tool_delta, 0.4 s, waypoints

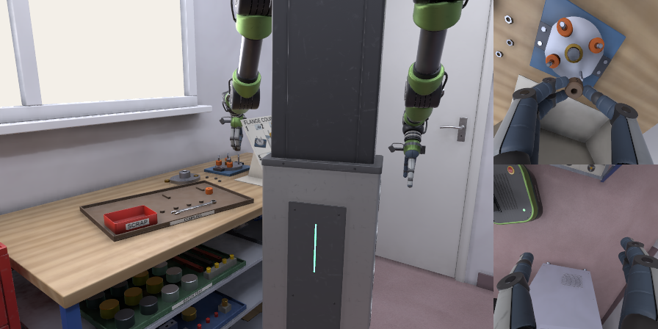R 628 392 1397, 0 100 0, 35 0 94, 126, tips 0 -75 146, 12 74 147, -12 74 147. L -45 314 1722, 0 100 -1, 28 1 96, 19, tips 0 18 145, 12 -18 146, -12 -18 146. Base. Camera 436, 0 23 97, 100 1 0

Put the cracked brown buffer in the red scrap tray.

R500500500 L516366507520503556486t500491497i500508497m500508498 B500500500
